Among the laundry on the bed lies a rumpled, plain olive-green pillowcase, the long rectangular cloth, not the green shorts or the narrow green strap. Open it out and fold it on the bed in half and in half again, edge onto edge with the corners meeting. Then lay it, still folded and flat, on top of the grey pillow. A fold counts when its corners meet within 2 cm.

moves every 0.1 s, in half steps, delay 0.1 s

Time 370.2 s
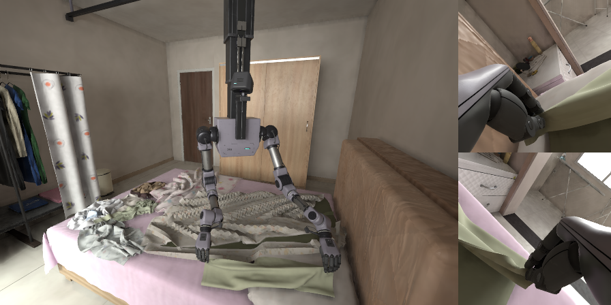C514 R473703462502598481492481402000t513537623i521549625m505546625r489547622l472548610e467636571 L617690436496595468511532594000t515464623i521451625m505454625r489453622l472451609e591625543

R507536536498500501500 L505530530508500499500
R506534532 L506528526508500499500
R506530526 L505522519508500499500
R503518514 L502512510
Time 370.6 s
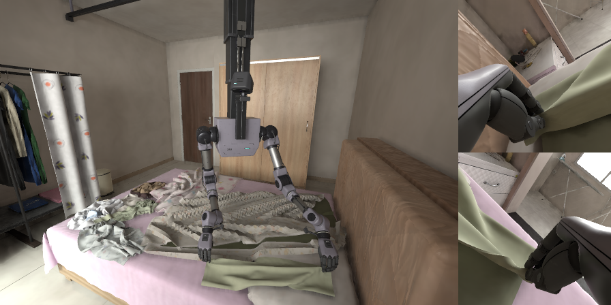C514 R474710469502598480492480402000t513537623i521549625m505546625r489547622l472548610e466635575 L619697443497597474511526596000t515464623i521451625m505454625r489453622l472451609e591626545

hold
L499500498
hold
hold
L500500500
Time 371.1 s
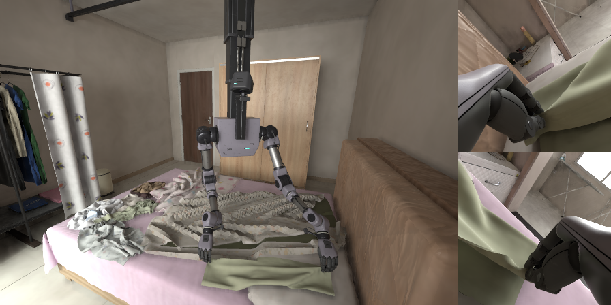C514 R474711470502598480492480402000t513537623i521549625m505546625r489547622l472548610e466635576 L619697443497597475511525596000t515464623i521451625m505454625r489453622l472451609e591626545

hold
R499498498
hold
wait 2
R500508504 L501508504503500501500
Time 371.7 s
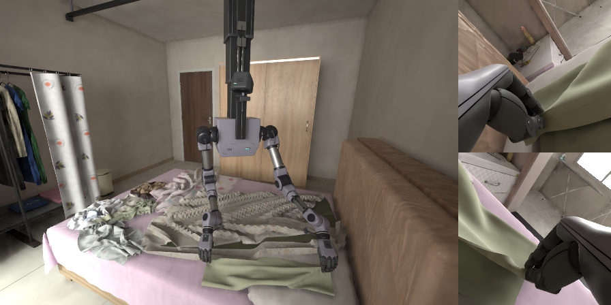C514 R474711470502598480492480402000t513537623i521549625m505546625r489547622l472548610e466635576 L619697443497597475511525596000t515464623i521451625m505454625r489453622l472451609e591626545

R499516509 L502514506506500500500
R500520511 L501516508508500499500
R501518508501500497500t505530487i498480491m500492495 L501516508506500500500t504471487i498519491m500508495
R502510506t504520492i499490496m500501498r499507501l498507501 Lt502480493i499509496m500500498r499493501l499494502
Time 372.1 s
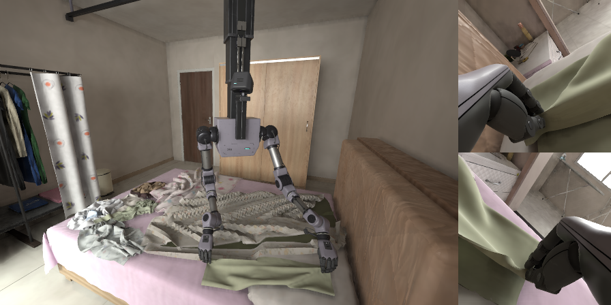C514 R474714472502598480492480402000t513537623i521549625m505546625r489547622l472548610e465635576 L619700445497598479511521597000t515464623i521451625m505454625r489453622l472451609e591626544

Rt502499499i501510500m500513500r498521502l497516501 Lt500501499i501490500m500486500r498479502l497485502
Rt501484501i502524501m500525500r498527501l495525500 L500500500t500516501i502476501m500477501r498477501l495477500
Rt501481501i502524499r499515499l496518499 Lt500519501i502476499m500476500r498480500l496482500
Rm500513500r499507498 Lm500484500r499490498l498492499
